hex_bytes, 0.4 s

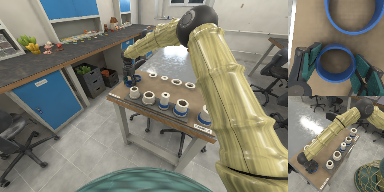R -116 501 720, 0 100 0, 88 0 -47, 69. Base. Camera 1401, 0 67 74, 100 0 0

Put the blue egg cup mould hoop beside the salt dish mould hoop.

7FF80880C8008008007BF800800800
